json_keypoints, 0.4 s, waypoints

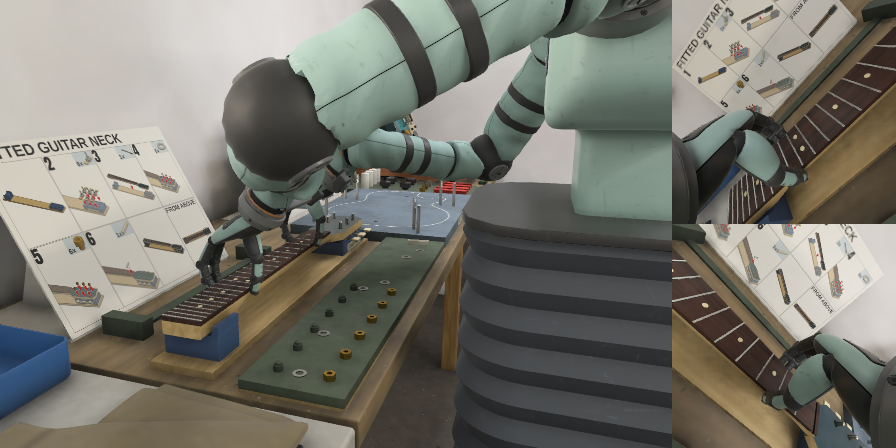R 465 -143 56, 1 -1 -100, 100 -1 1, 40, tips 12 13 104, 18 65 105, 3 65 105. L 467 103 54, 1 -1 -100, -100 1 -1, 47, tips 13 -10 105, 17 -69 105, 4 -70 105. Base. Camera 77 774 329, 32 -92 -24, -94 -33 0
{"right": {"points": [464.6, -142.5, 176.0, 435.5, -143.3, 55.8, 495.3, -143.7, 56.2], "thumb": [12.2, 12.6, 104.4], "index": [17.7, 64.8, 105.2], "middle": [3.4, 65.1, 105.3]}, "left": {"points": [465.7, 104.5, 173.7, 433.2, 103.8, 53.5, 500.1, 103.1, 54.0], "thumb": [12.6, -9.9, 104.6], "index": [17.3, -69.1, 105.2], "middle": [3.5, -69.7, 105.3]}, "base": [0.0, 0.0, 0.000]}

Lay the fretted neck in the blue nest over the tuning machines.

{"right": {"points": [464.7, -142.7, 173.9, 432.8, -143.6, 53.8, 497.9, -143.9, 54.1], "thumb": [12.1, 9.3, 104.3], "index": [17.6, 67.7, 105.1], "middle": [3.3, 68.3, 105.2]}, "left": {"points": [466.3, 104.2, 170.2, 430.6, 103.6, 50.0, 503.2, 102.8, 50.4], "thumb": [12.5, -6.4, 104.7], "index": [17.4, -72.2, 105.2], "middle": [3.5, -72.6, 105.4]}, "base": [0.1, 0.1, 0.000]}
